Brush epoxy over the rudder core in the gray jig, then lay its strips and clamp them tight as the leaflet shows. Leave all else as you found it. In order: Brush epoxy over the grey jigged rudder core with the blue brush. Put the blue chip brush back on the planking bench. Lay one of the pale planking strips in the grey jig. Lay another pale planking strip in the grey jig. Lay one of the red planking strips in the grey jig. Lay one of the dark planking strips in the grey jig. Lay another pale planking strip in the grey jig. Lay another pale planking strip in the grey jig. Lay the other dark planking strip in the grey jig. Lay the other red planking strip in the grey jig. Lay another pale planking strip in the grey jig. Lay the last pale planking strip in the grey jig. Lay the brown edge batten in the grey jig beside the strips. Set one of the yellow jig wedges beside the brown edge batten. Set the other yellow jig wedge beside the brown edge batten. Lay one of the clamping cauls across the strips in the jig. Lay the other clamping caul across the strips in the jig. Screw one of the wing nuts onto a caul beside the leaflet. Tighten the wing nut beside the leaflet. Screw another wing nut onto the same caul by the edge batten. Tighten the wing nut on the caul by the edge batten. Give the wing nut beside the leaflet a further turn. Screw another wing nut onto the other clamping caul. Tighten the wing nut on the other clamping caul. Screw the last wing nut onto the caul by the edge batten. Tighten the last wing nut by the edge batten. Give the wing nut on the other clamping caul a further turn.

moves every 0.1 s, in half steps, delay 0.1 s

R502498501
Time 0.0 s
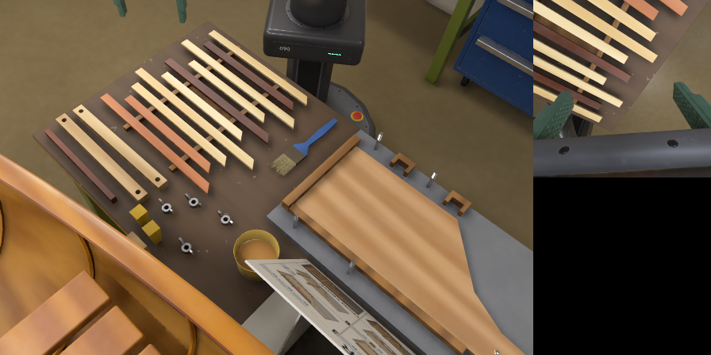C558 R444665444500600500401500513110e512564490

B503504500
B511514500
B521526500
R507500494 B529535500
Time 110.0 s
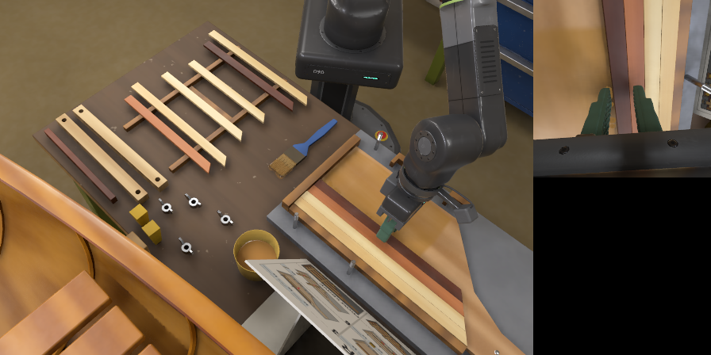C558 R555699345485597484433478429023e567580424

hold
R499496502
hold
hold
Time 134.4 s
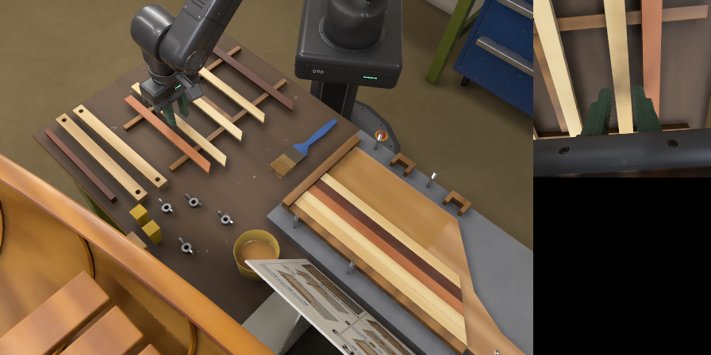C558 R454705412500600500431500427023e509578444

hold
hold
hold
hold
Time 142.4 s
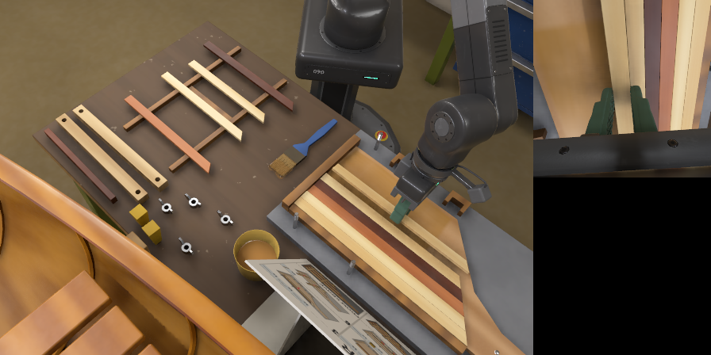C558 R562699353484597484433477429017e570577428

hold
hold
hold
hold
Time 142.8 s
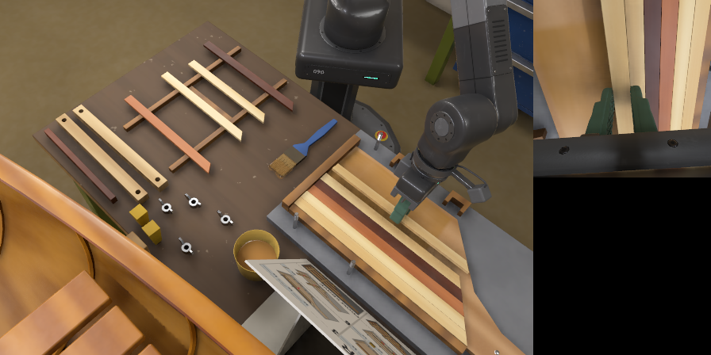C558 R562699353484597484433477429017e570577428

hold
hold
hold
hold
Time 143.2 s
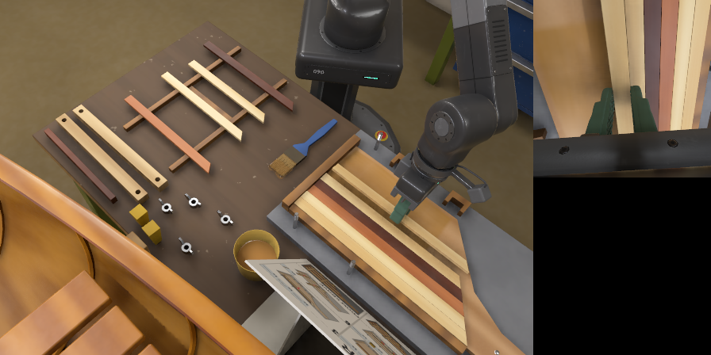C558 R562699353484597484433477429017e570577428

hold
hold
hold
hold
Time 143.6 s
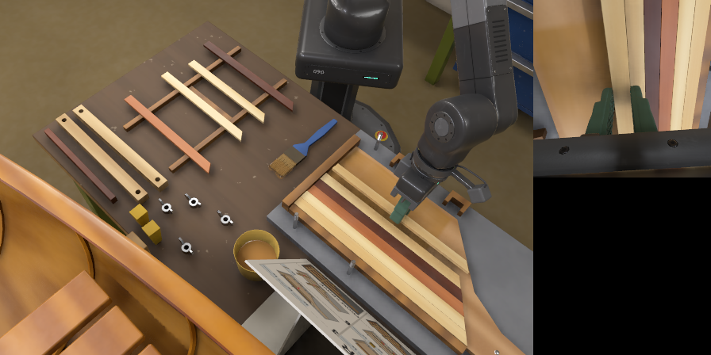C558 R562699353484597484433477429017e570577428

hold
hold
hold
hold
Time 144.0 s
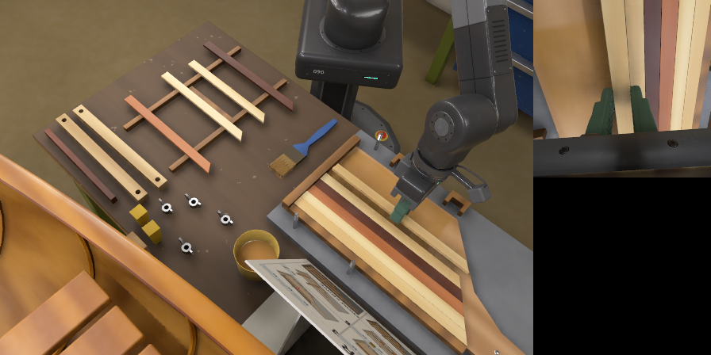C558 R562699353484597484433477429017e570577428

hold
hold
hold
hold
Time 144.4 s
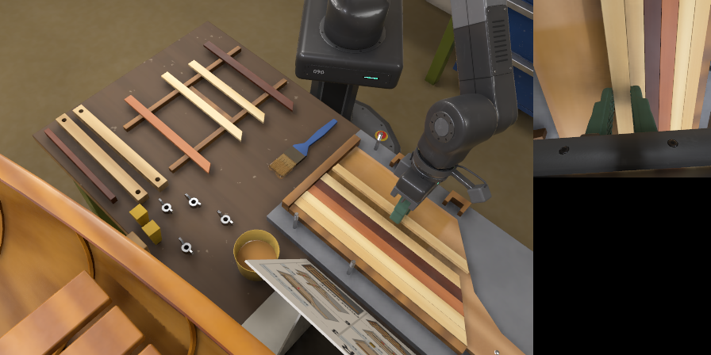C558 R562699353484597484433477429017e570577428

hold
hold
hold
hold
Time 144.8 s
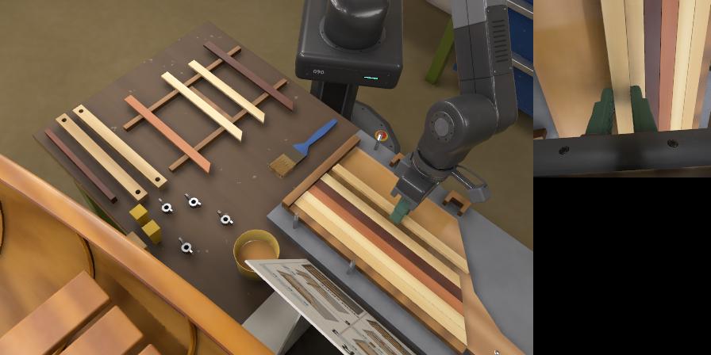C558 R562699353484597484433477429017e570577428

hold
hold
hold
hold
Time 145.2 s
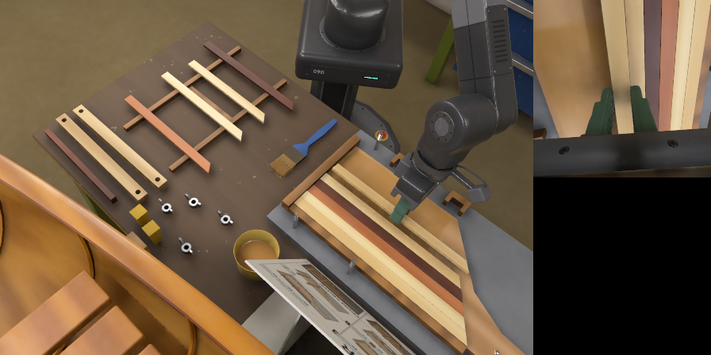C558 R562699353484597484433477429017e570577428

hold
hold
hold
hold
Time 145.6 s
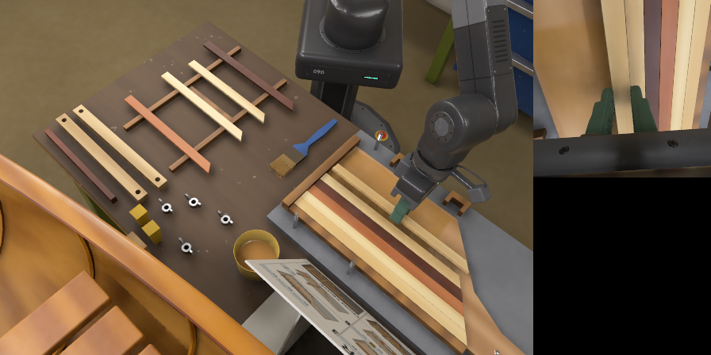C558 R562699353484597484433477429017e570577428

hold
hold
hold
hold
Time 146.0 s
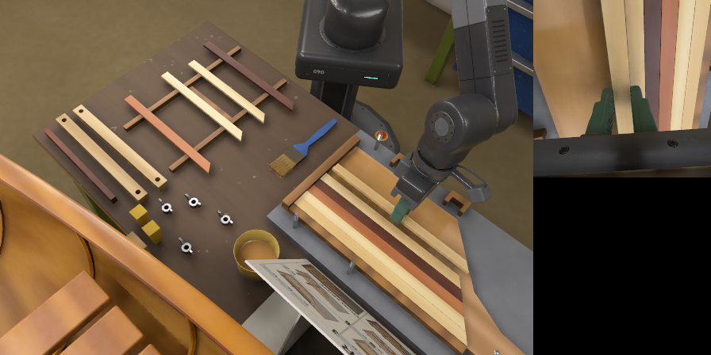C558 R562699353484597484433477429017e570577428

hold
hold
hold
hold
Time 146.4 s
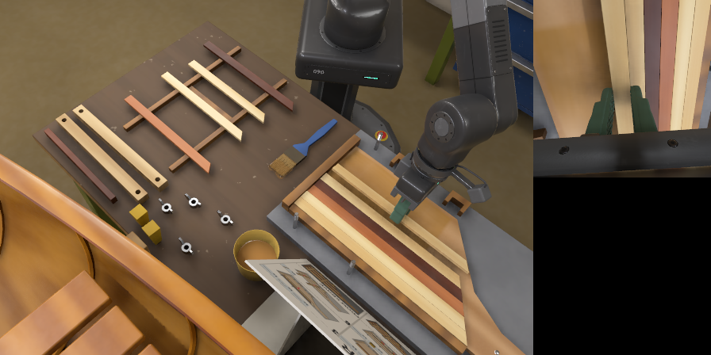C558 R562699353484597484433477429017e570577428

hold
hold
hold
hold
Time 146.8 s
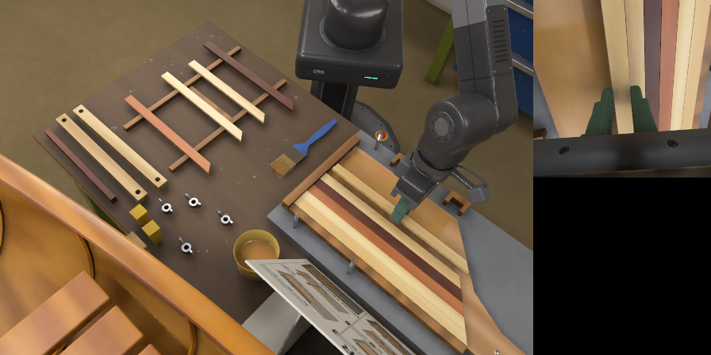C558 R562699353484597484433477429017e570577428

hold
hold
hold
hold
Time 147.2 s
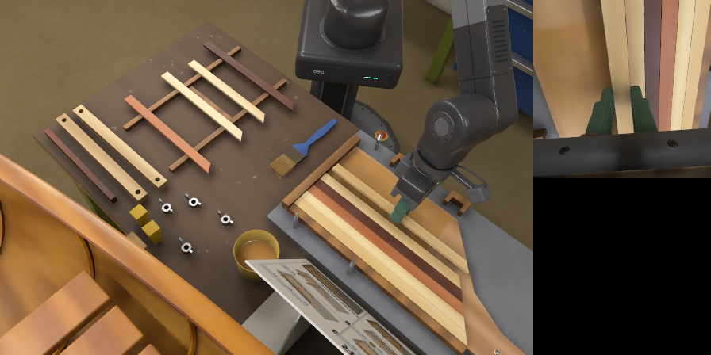C558 R562699353484597484433477429017e570577428

hold
hold
hold
hold
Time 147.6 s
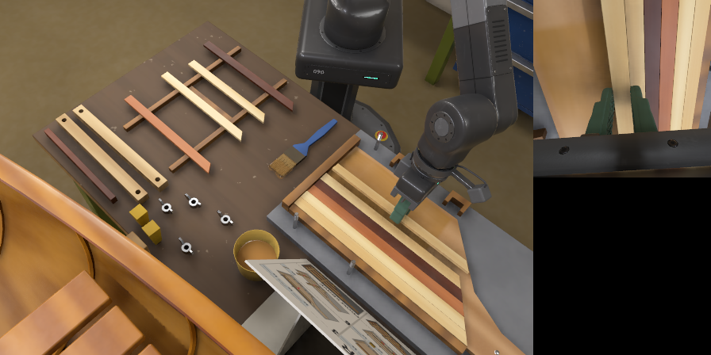C558 R562699353484597484433477429017e570577428

hold
hold
hold
hold
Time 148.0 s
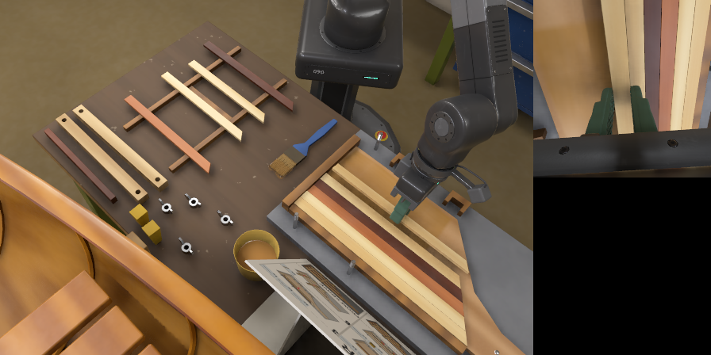C558 R562699353484597484433477429017e570577428

hold
hold
hold
hold
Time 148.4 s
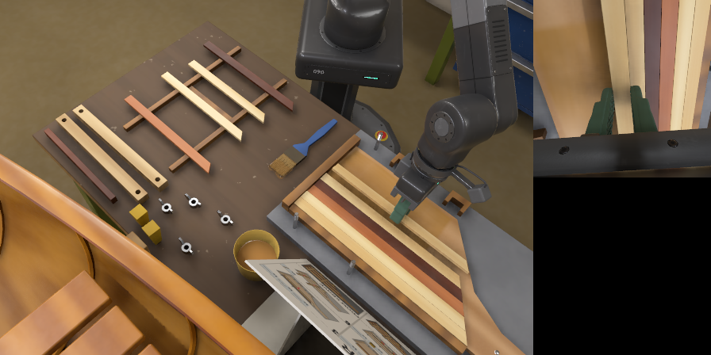C558 R562699353484597484433477429017e570577428

R495510505499500498500
R493522506
R491518507
R493508506500502500514
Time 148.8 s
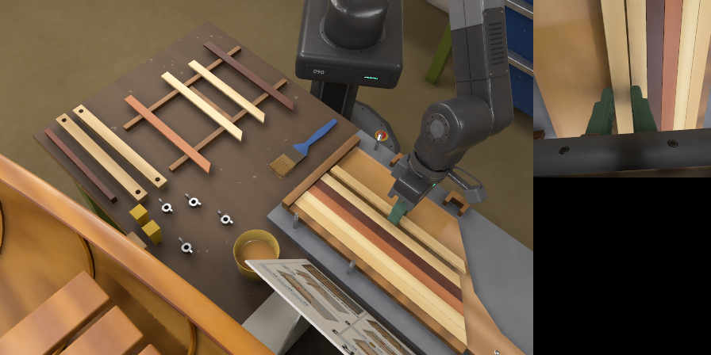C558 R561702353485597484433478429017e570578426

R495502505500502500506
hold
hold
hold
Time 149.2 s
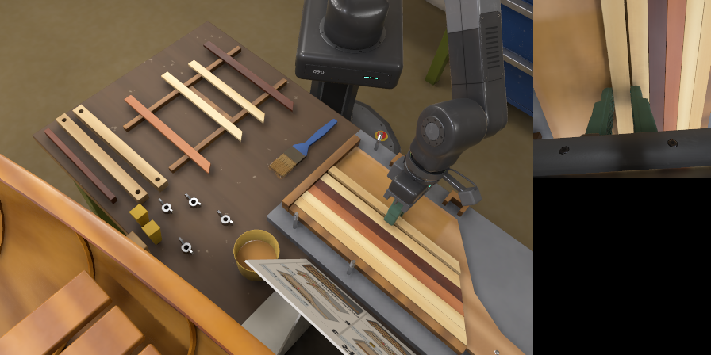C558 R560703354484597484432477430027e570578426

hold
hold
hold
hold
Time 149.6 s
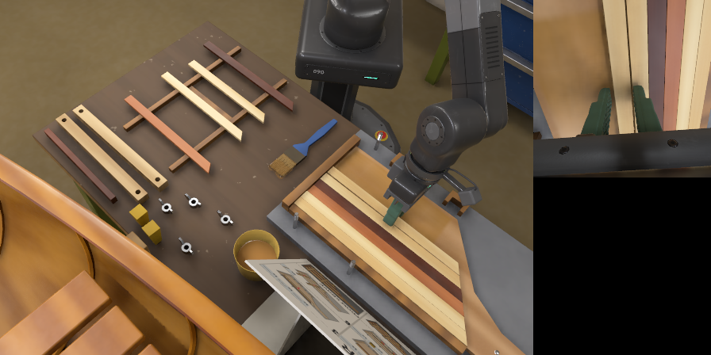C558 R560703354484597484432478430023e570578426

R498498499
R495498495
R493500496
R495498497
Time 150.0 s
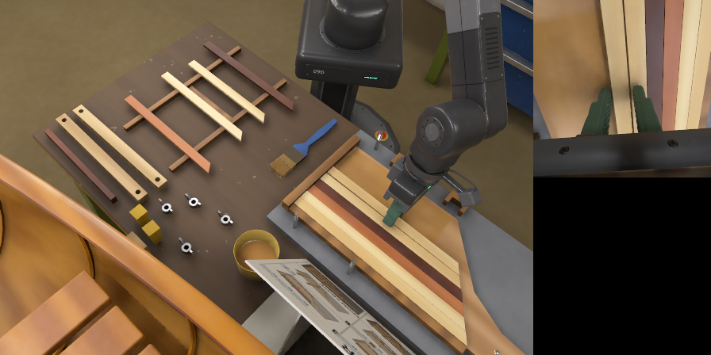C558 R560703353485597484432478430024e570579426

R499498502
R502496508
R499482513
R493468512
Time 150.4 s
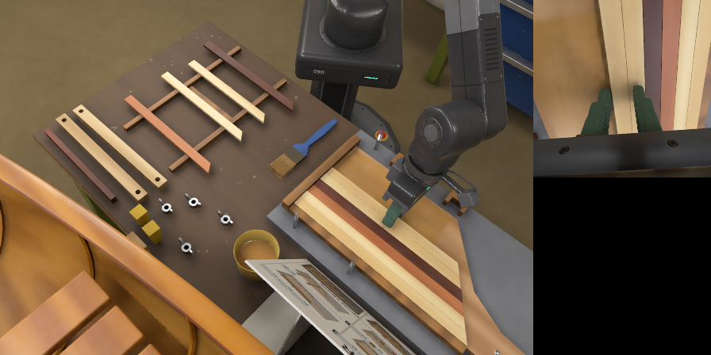C558 R560703354485598484432478430023e569578427

R491468511
R492478508
R497488505
R499494502
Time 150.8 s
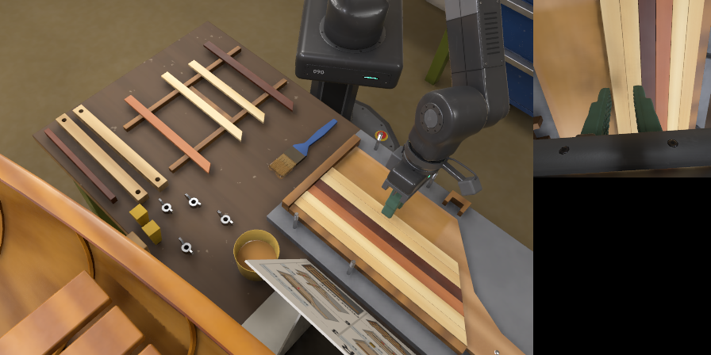C558 R558697355485597484432478430023e568575431

hold
hold
hold
hold
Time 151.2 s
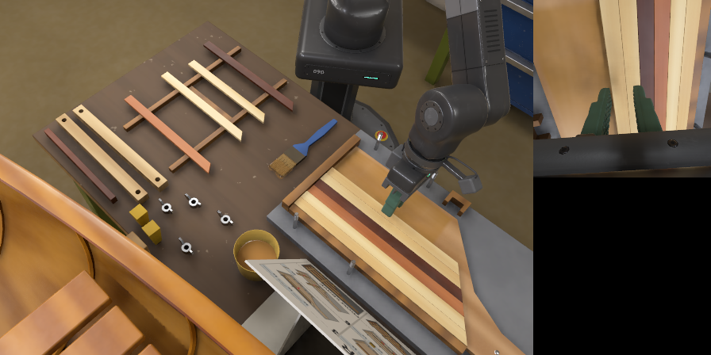C558 R558697355485597484432478430023e568575431

hold
hold
hold
hold
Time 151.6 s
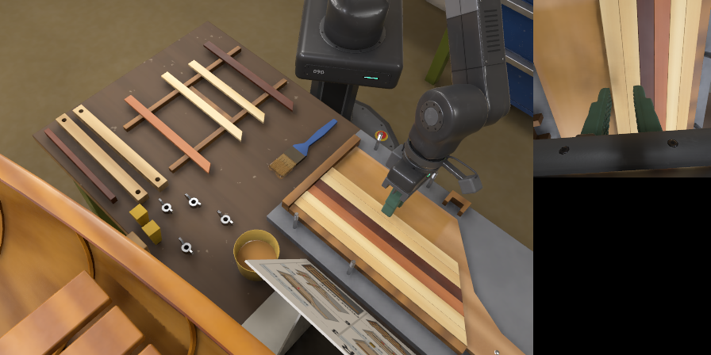C558 R558697355485597484432478430023e568575431

hold
hold
hold
hold
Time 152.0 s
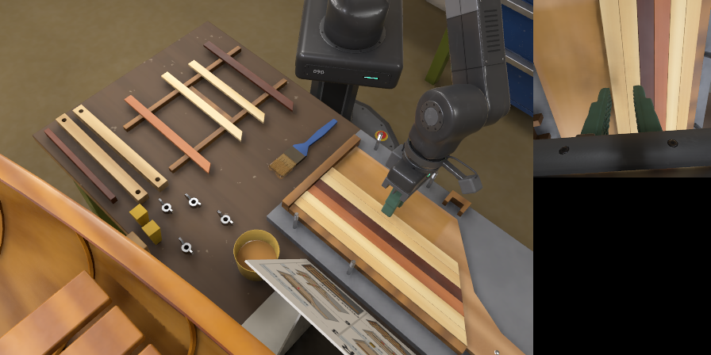C558 R558697355485597484432478430023e568575431

hold
hold
hold
hold
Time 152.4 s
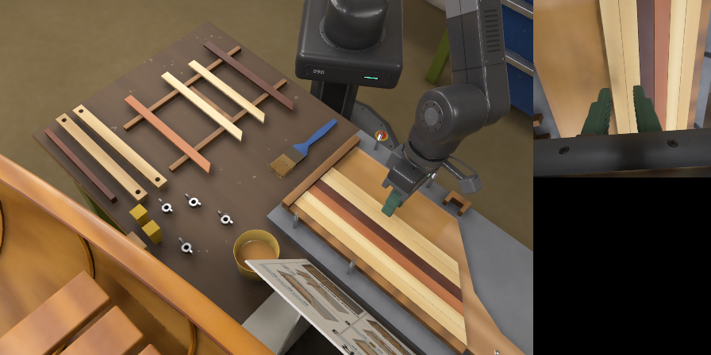C558 R558697355485597484432478430023e568575431

hold
hold
hold
hold
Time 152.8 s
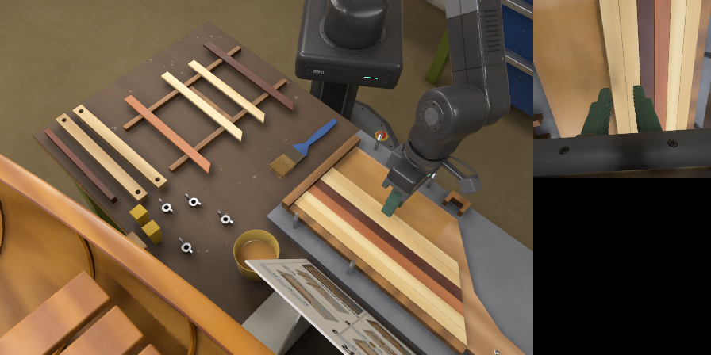C558 R558697355485597484432478430023e568575431

hold
hold
hold
hold
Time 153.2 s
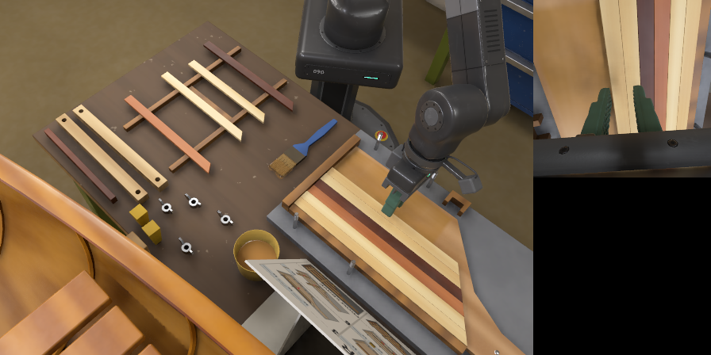C558 R558697355485597484432478430023e568575431

hold
hold
hold
hold
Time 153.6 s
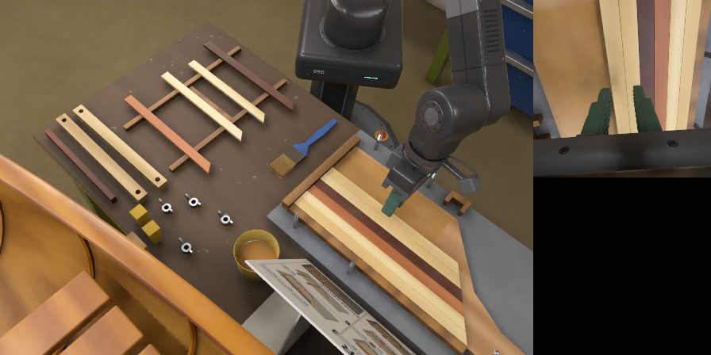C558 R558697355485597484432478430023e568575431

hold
hold
hold
hold
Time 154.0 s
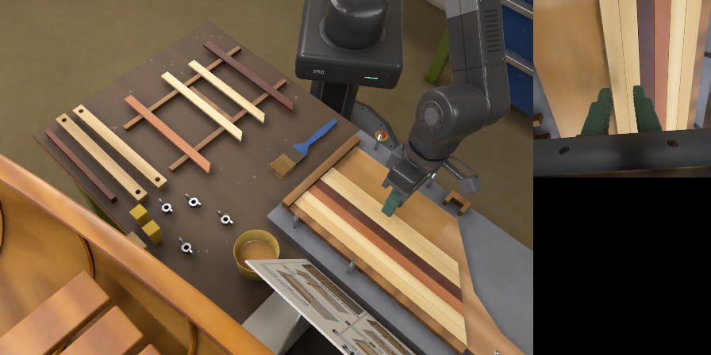C558 R558697355485597484432478430023e568575431

hold
hold
hold
hold
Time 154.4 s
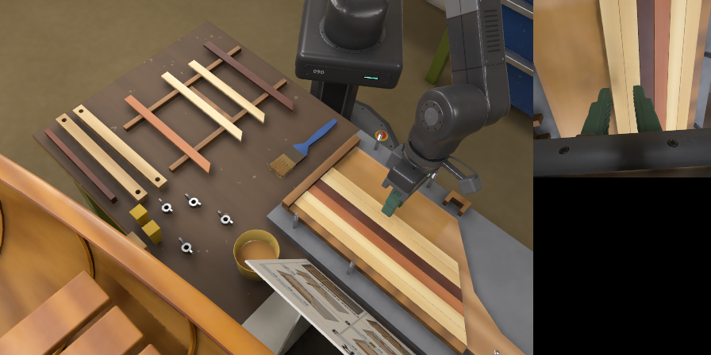C558 R558697355485597484432478430023e568575431

hold
hold
hold
hold
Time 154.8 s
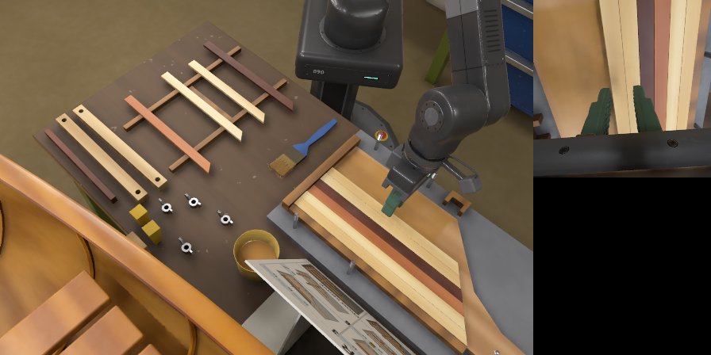C558 R558697355485597484432478430023e568575431

hold
hold
hold
hold
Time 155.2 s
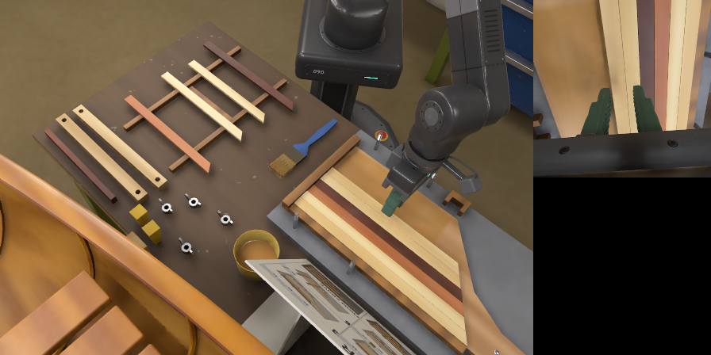C558 R558697355485597484432478430023e568575431

hold
hold
hold
hold
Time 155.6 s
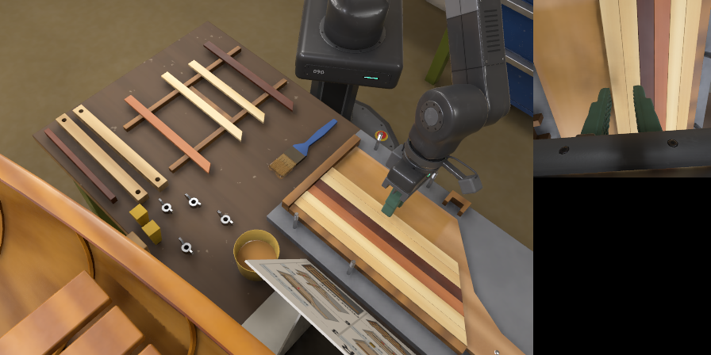C558 R558697355485597484432478430023e568575431

hold
hold
hold
hold
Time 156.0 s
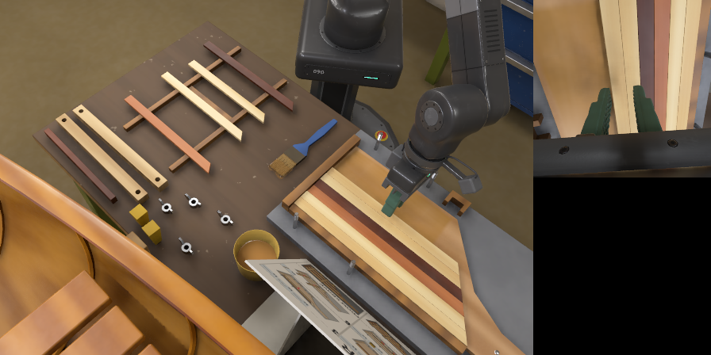C558 R558697355485597484432478430023e568575431

hold
hold
hold
hold
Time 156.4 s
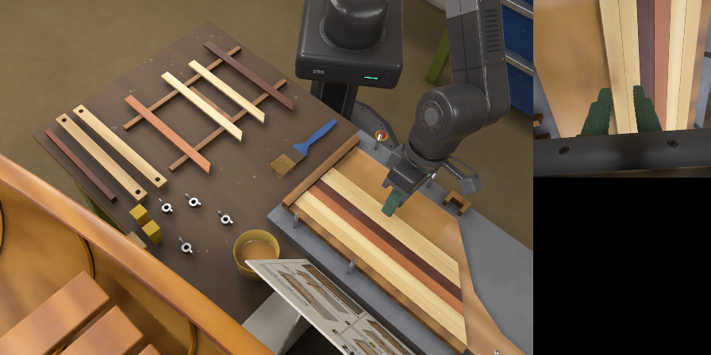C558 R558697355485597484432478430023e568575431

hold
hold
hold
hold
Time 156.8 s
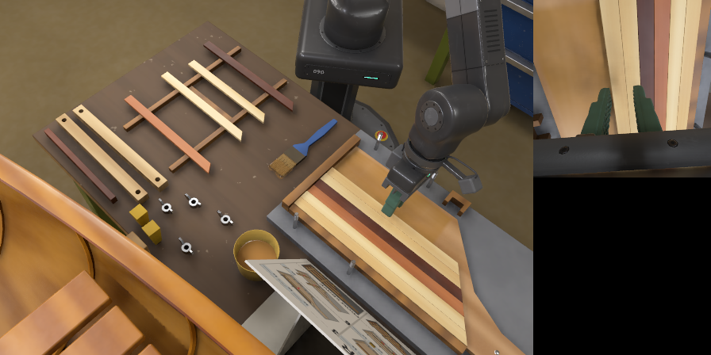C558 R558697355485597484432478430023e568575431

hold
R482500524
R463500548500500500504
R447498571501500498500
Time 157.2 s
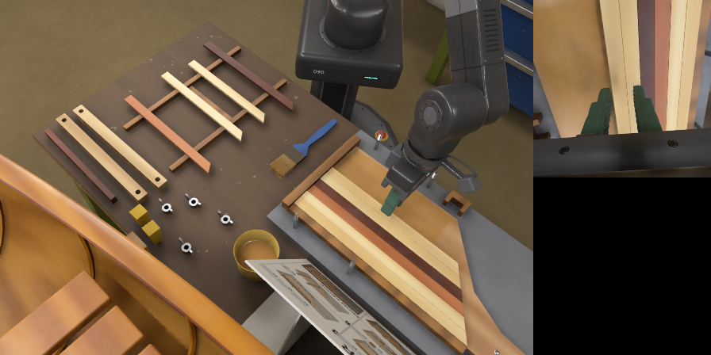C558 R556697358484597484432478430023e566573433

R440498583503498497500
R435498589505498496500
R435498589505500495500
R434500591505500495500
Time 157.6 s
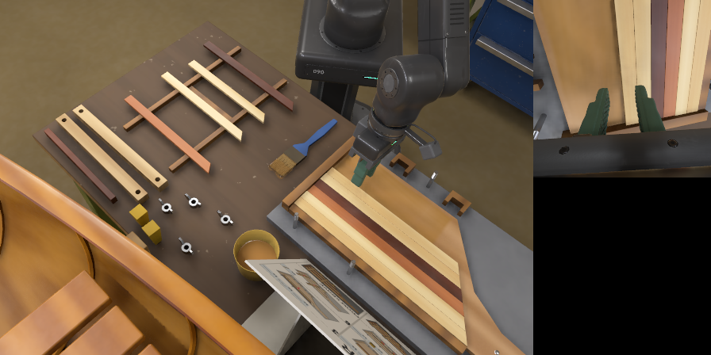C558 R543697376487598486432481429027e559567443

R434500591505500496500
R436500591507500496500
R435500589507500496500
R435498589505500496500
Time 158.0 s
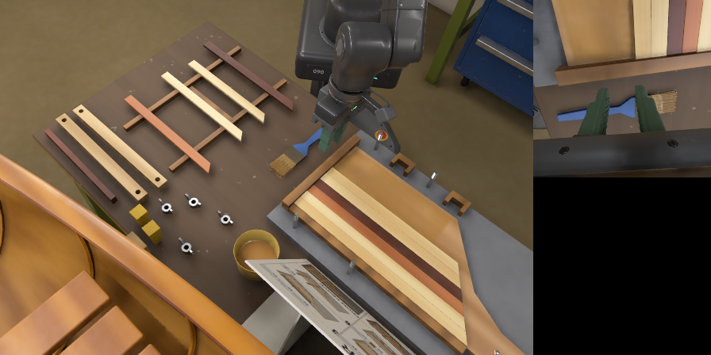C558 R528697396492599490432487428027e551563453

R435498589505500496500
R435500589507500496500
R435500589507500496500
R435500589507500496500
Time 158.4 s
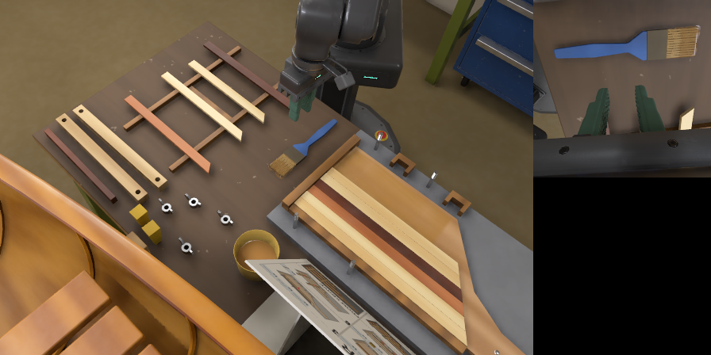C558 R514697415495600494432492427027e545561461

R435502589505500496500
R435508589507500496500
R436514584507500496500
R442524576
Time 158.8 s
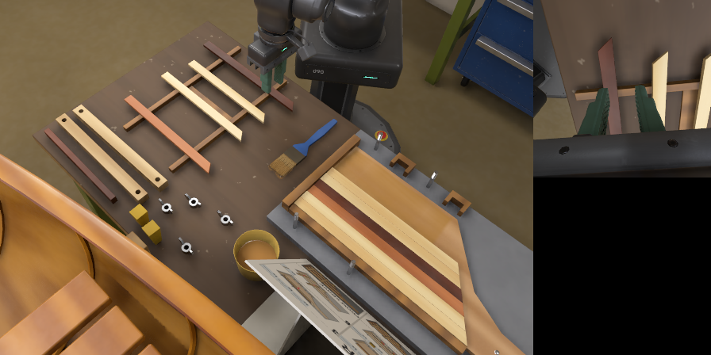C558 R500698434499600498432498427027e538561465

R450530566504500499500
R465526547
R476518527
R489510513
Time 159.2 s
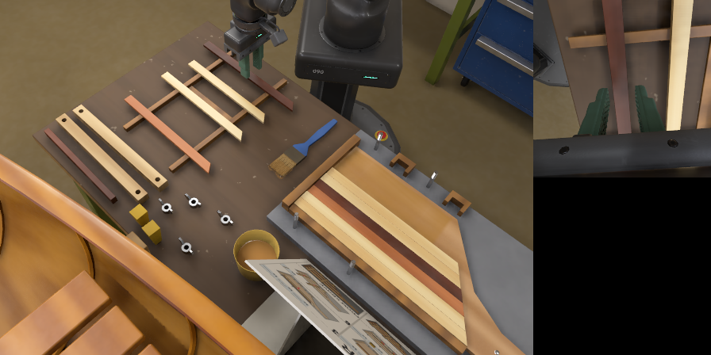C558 R491704447501600499431500427027e529563464

hold
hold
hold
hold
